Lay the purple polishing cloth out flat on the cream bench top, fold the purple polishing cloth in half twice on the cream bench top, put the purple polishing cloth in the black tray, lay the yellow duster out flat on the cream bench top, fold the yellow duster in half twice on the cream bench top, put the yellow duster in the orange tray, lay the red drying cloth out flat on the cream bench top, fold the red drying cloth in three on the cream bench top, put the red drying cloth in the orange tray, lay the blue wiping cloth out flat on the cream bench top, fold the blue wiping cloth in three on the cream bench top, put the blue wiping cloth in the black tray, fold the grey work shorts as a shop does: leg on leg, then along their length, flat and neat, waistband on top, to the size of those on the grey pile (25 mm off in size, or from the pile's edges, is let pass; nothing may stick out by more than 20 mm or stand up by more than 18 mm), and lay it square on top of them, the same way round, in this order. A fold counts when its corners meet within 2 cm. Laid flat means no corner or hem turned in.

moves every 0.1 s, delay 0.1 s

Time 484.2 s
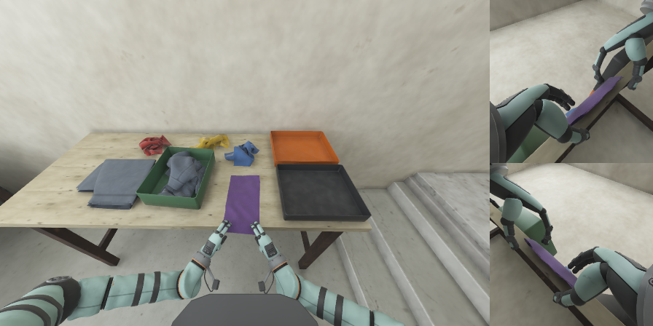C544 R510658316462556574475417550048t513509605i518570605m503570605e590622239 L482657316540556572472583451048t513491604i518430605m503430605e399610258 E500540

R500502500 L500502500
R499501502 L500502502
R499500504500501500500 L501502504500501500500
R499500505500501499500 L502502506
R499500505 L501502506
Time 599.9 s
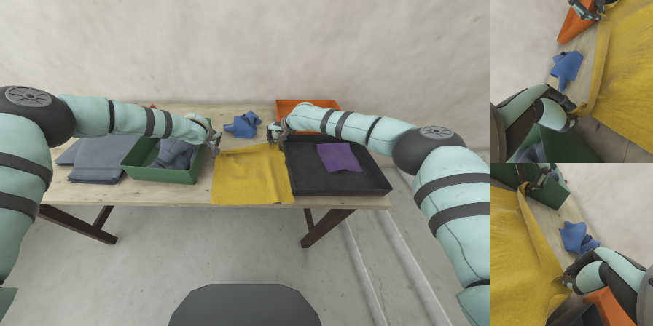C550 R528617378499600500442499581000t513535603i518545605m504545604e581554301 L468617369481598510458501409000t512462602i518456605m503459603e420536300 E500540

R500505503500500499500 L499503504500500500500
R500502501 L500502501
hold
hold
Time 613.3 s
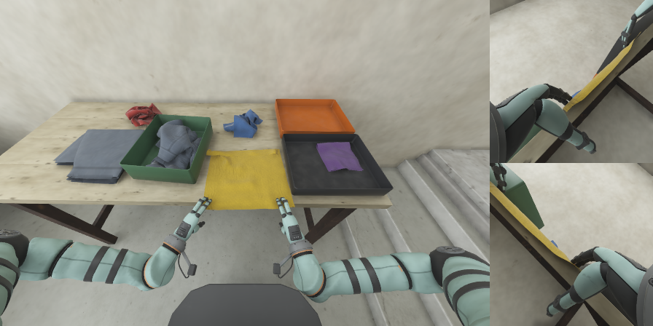C550 R530635307486565575488424563079t513494604i517585605m503586605e609598260 L466634307532564570473577442079t513506605i518415605m504415606e383584263 E500540

R499502498
R499501497 Lm500501500
R499501496m501496500 Li500503502
R499502496
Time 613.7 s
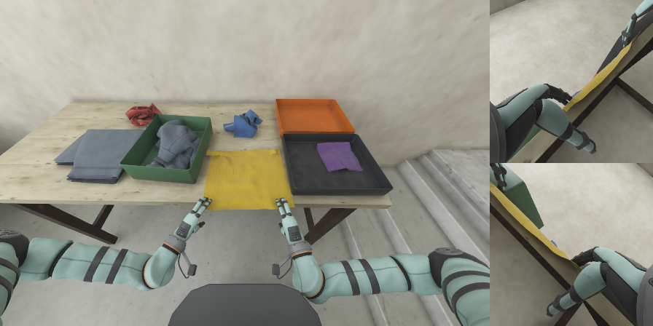C550 R530635306487564575489423563079t513494604i518585605m503586605e608599259 L466635306532564570473577442079t513506605i518415605m504415605e383584263 E500540

R500502497
hold
hold
hold
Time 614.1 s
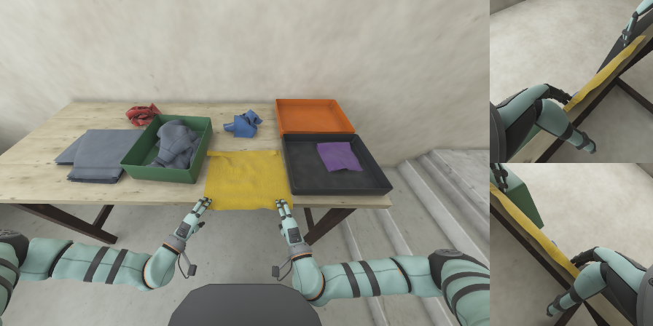C550 R530635305487564575489423563079t513494604i518585605m504585605e608599259 L466635306532564570473577442079t513506604i518415605m504415605e383584263 E500540

R500496501 L500497501
R500491501 L500491501
R500494501i499500500m499500500 L500493500i500501500m500500499
R500498500i500501500m499502500 Li500498499m500499500
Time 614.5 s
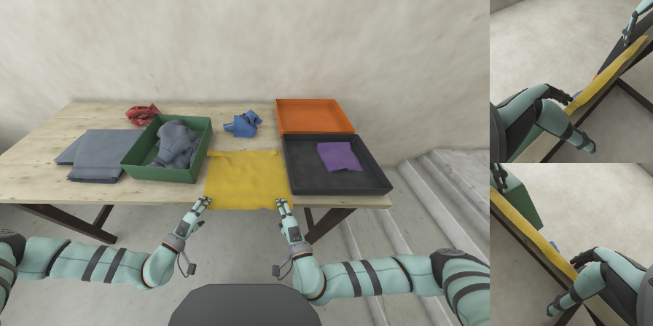C550 R530633305487565575489424564077t513494604i518584606m504582605e609598259 L466632307532564570473577442077t513506604i518418606m504416605e383583263 E500540

Rm500503500 L501500499i500497499
Ri500501500m500502500
hold
hold
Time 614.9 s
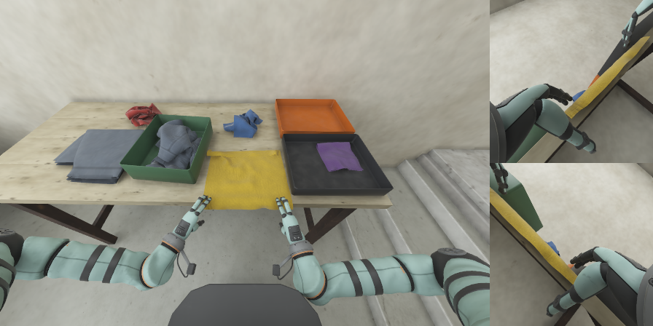C550 R530632306487565575489424564079t513494604i518585606m503585605e609598259 L466632307532564570473577442079t513506605i518415605m504415605e383583263 E500540

hold
R500502500
hold
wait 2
R504498501501496500500t500505500i500497500m500494500 L501499501501502499500t500495500i500506500m500505500
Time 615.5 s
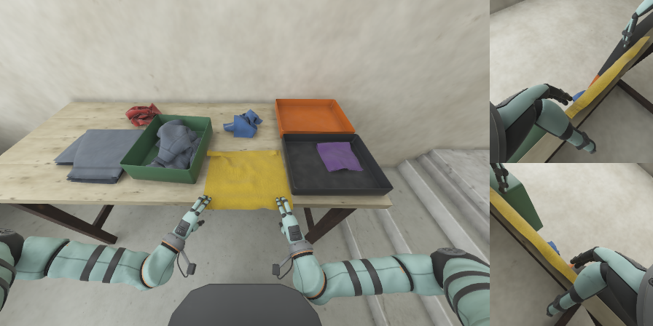C550 R530633306487565575489424564079t513494604i518585606m503585605e609598259 L466632307532564570473577442079t513506605i518415605m504415605e383583263 E500540

R508497502502493500500t500511500i500491500m500489500 L503497502502503499500t500489500i500511500m500511500
R509497503502492501500t500511500i500490500m500488500 L504496502502503499500t500489500i500511500m500512500
R508497503502492501500t500510499i500491499m500488500 L504496502502502499500t500490500i500511500m500512500
R508497503503492500500t500504500i500491500m500495500e510479508 L504497502502502499500t500496500i500504500m500505500
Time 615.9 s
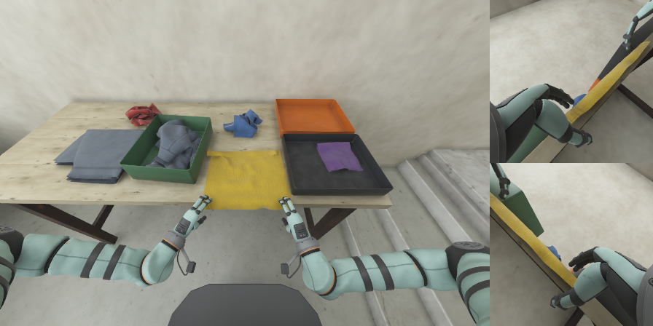C550 R533631307479562575483422560057t513504605i518575606m503573605e613592260 L467630308536562570472578445057t513496605i518427606m504426605e383582264 E500540

R508496504503492500500t500505500i500497500m500496500 L504497502503503499500t500496500i500504500m500505500
R508496504502492501500t500501500m500499500 L503496502503503499500t500497500
R508497503502492501500t500506500i500499500m500498500 L503496502502503499500
Rt500501500 Li500502500m500502500
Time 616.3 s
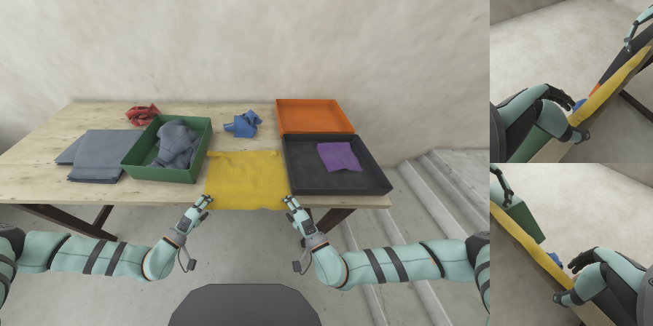C550 R536629309469559574477420555048t513509605i518570606m504569605e617584263 L469628309539559571471581449046t513491605i518432606m504432605e383581265 E500540

R502501500t500503500m500498500 Lt500493499i500505499m500503499
Rt500508499i500495499m500497499 Lt500500499i500501500m500500499
R500500499t500499500i500499500m500501500 Lt500501500i500498500m500499500
R500500500t500498500m500501500 Lt500502500
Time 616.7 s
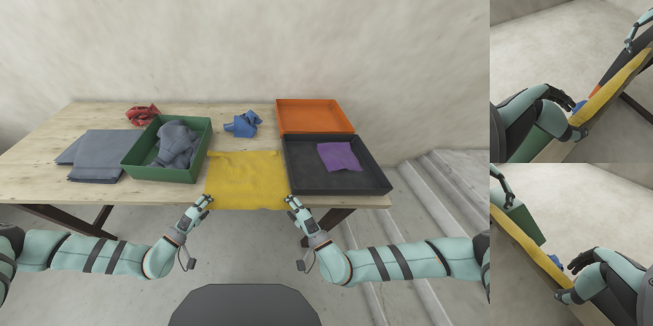C550 R537629309467559574475419553039t513515604i518566605m504566605e618581263 L469628309540558571471581449041t513488604i518434605m504434605e383581266 E500540

R500500503499499500500t500496500i500501500 L501503501i500499500
R500499506 L501506503
R499499507 L501505505e503499505
R499500506 L501502505
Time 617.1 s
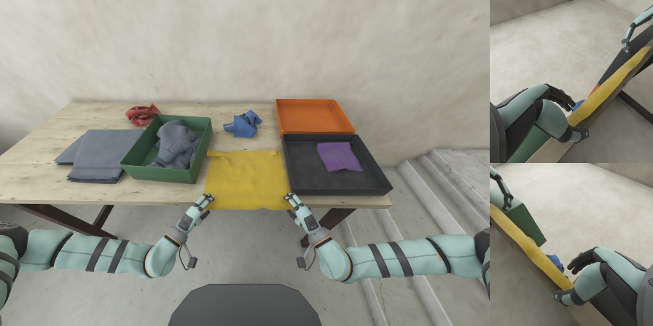C550 R537628311467560573475420554043t513511604i518567605m504567605e618580264 L469629310540558571471581449043t513489604i518433605m504433605e384581266 E500540

R499501504 L500500503
L500500501
R500500499
hold
hold
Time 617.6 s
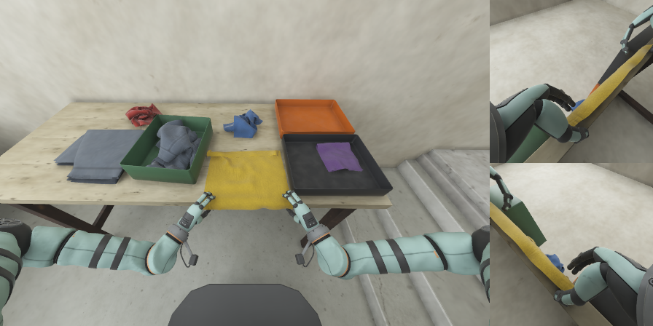C550 R536628313467560573475420554044t513511604i518567605m504567605e618580265 L470629312540558571471581449043t513489604i518433605m504433605e384581267 E500540

hold
R500499498t500506500i500495500m500495500 L500499498t500494500i500506500m500506500
R500498497t500512500i500489500m500489500 L499497497t500489500i500511500m500511500
R501498497500501500500t500512500i500488500m500488500 L499496497499500500500t500488500i500512500m500512500
R501498497t500511500i500488500m500488500 L500496497t500489500i500513500m500512500
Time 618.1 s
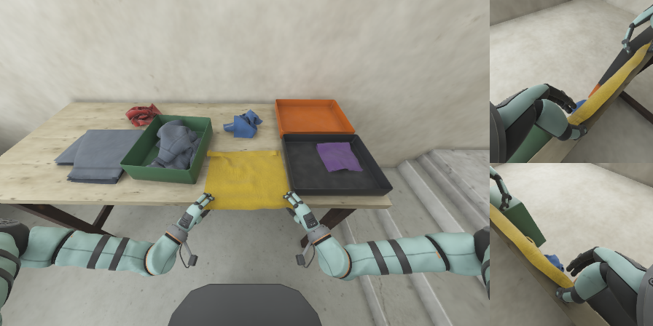C550 R536627312467560573475420554029t513519604i518560605m504560605e618580265 L469628311540559570471581449029t513482604i518440605m504440605e384581267 E500540

R500498496t500509500i500495500m500495500 L500496497t500491500i500506500m500505500
R500498496501500500500t500503500i500495500m500495500 L500496497t500497500i500505500m500505500
R500498496t500504500i500496500 L500496496t500497500
R501498496t500503499i500495499m500498499 L499497496t500498499i500504499m500502499
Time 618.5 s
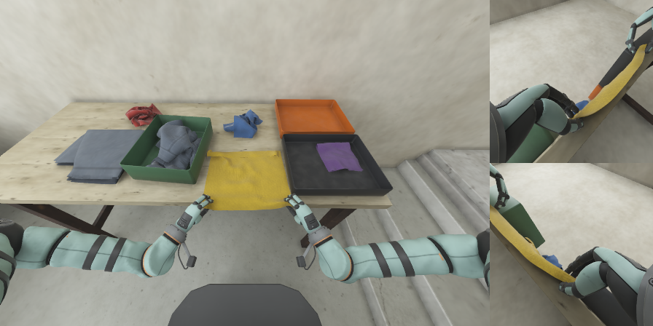C550 R536626311467559574475419554013t513526605i518553606m504551605e619580264 L470626310540559570471581449011t513473604i518449606m504449606e383579267 E500540

R501499497t501509498i500492498m500497499 L499499497t500499500i500501500m500501500
Rt501513496i499490497m500496499 Lt500498499i500502499m500501499
Lt500495499i500504499m500502500
Ri500495498m500497499 Lt499500500i500501500m499500500
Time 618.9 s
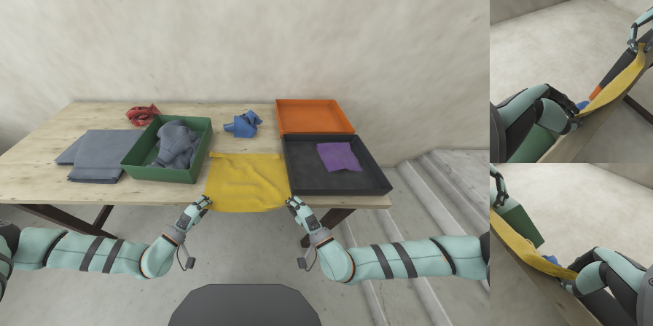C550 R537626310467559574475419554001t513533603i517546605m504547604e619579263 L469626309540559570471581449006t513471604i518452605m504451605e382579266 E500540

Rt501504499 Lt500497500i500502500m500501500
Rt501505498 Lt500498501i500503501m500504500
Rt501506498i500495498
Lt500497500i500505499m500504500
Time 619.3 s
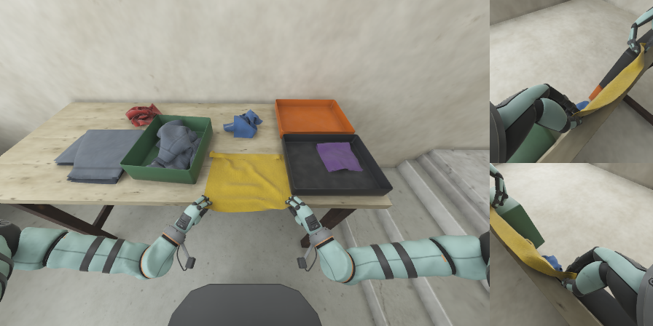C550 R537626310467559574475419554000t513534603i518546604m504546604e619579263 L469626309540559570471581449001t513468604i518455606m504454605e382579266 E500540

Lt500495500i500506498m500505500
Li500506498
Lt500498500m500505500
Lt500494498i499503499m500502499
Lt501489497i499505498m500503498
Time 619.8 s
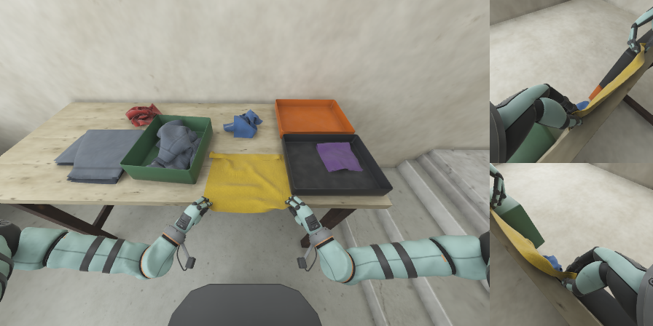C550 R537626310467559574475419554000t513534603i518546604m504546604e619579263 L469626309540559570471581449000t512469606i519457606m503458606e382579266 E500540

Lt501485495i499508497m500504497
Lt502484495i499509497
Lm501505498
hold
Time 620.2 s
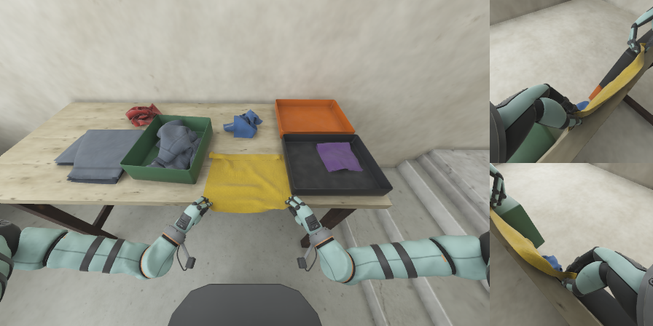C550 R537626310467559574475419554000t513534603i518546604m504546604e619579263 L469625309540559570471581449000t512468606i519458606m503457606e382579266 E500540

Li498509496m501506497
Lt502484494
hold
hold
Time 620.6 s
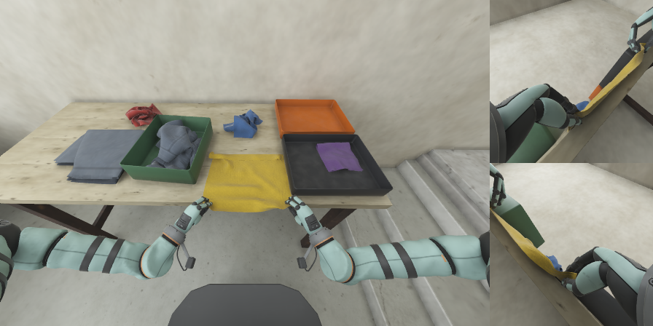C550 R537626310467559574475419554000t513534603i518546604m504546604e619579263 L469625310540559570471581449000t512467605i518457606m504457606e382579266 E500540

Lm500506498
R500499500 L500499500
R500496501499499500500 L500496502499500501500
R499492503497498499500e503486507 L499493504498500502500
R498488506496496498500 L498488506496501502500
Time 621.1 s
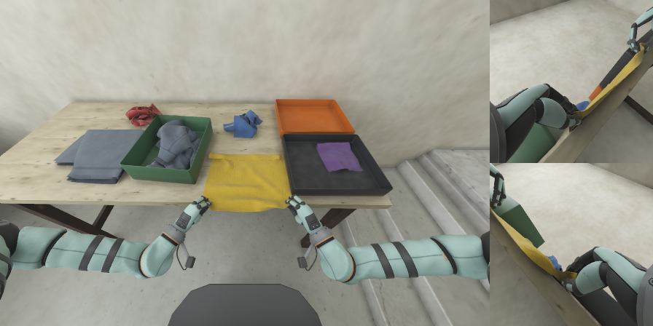C550 R537625311467560573475420554000t513534603i518546604m504546604e620578264 L469624310540560570470580448000t512467605i518457606m503458606e382578266 E500540

R498484509495496497500 L498484507495501503500
R499483509495496497500 L499483508495501503500e496475507
R498484508495495497500 L499483509495502503500
R498483509495495497500 L499483508496502503500
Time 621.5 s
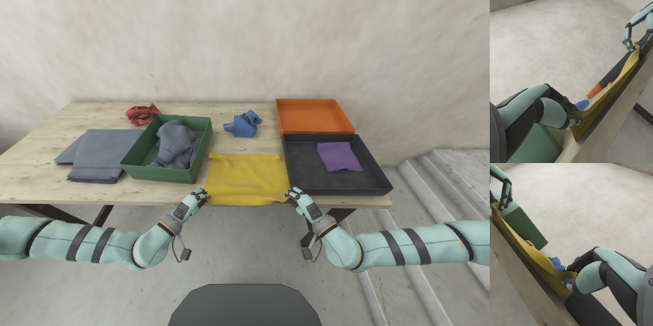C550 R536618314465566567469425558000t513534603i518546604m504546604e621568267 L469618313538566565466575443000t512467605i518457606m503458606e380569268 E500540

R498482510495495498500 L498483508496501503500
R498482509495495498500 L498483508495501503500
R498482509495496497500e501472505 L498481509495502503500
R498479512495497497500 L498478513495502503500
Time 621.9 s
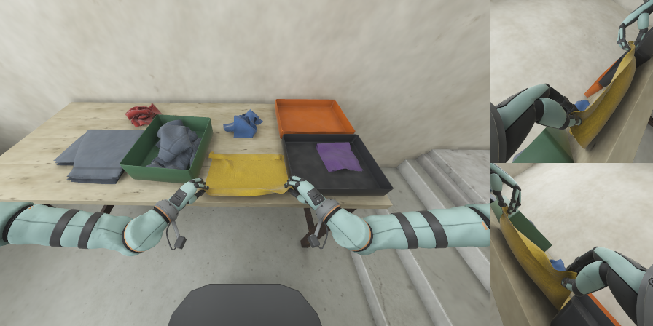C550 R535611318463572558461431561000t513534603i518546604m504546604e623558268 L468611317536572559461569439000t512467605i518457606m503458606e379559270 E500540

R499476515495498497500 L499477516496502503500e501469504
R500475516496498497500 L501475516496502503500
R501476516496498497500 L501475516496502503500
R501476516496498497500 L500475516496502503500
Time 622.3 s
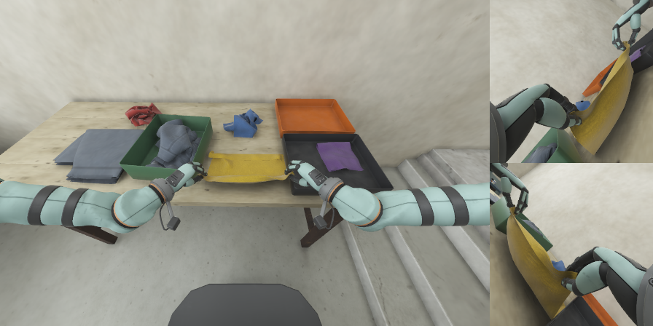C550 R534600324465578551456438564000t513534603i518546604m504546604e623545270 L467600323534578552456563435000t512467605i518457606m503459606e378546271 E500540

R500475516496498497500 L500474517496502504500
R501476517496498496500 L500475517495501504500
R501476517496498496500e493471502 L500475517495501503500e503485500
R500475517496498497500e495482500 L500475517496502503500e508471501
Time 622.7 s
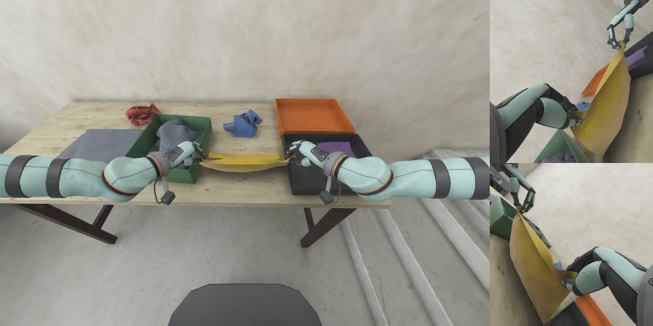C550 R535589332467583545450445567000t513534603i518546604m504546604e621534269 L467589331531583546451555432000t512467605i518457606m503458606e380534271 E500540

R499474517495499497500e488471503 L499475517496502503500
R501475517496499497500 L501475517496502503500
R501478518496498497500 L501478518496502503500
R499477520496498497500 L500477521497501503500
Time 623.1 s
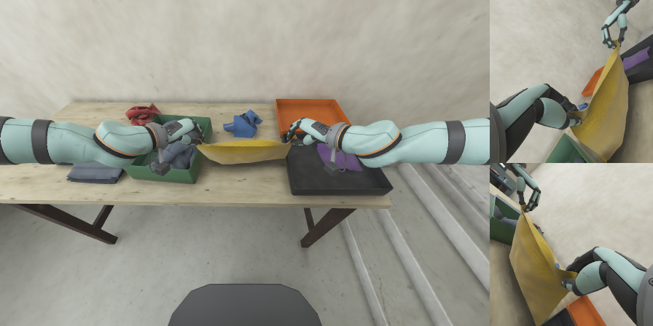C550 R535578340470587538446452569000t514534603i518546604m504546604e617522271 L468578339529587539447549430000t512467605i518457606m503458606e384522271 E500540

R499478521497499497500 L500480521496500503500
R500479522497500497500 L500481521496501503500
R501479521497500497500 L500480521497501503500
R500480521497500496500 L499480522497500503500
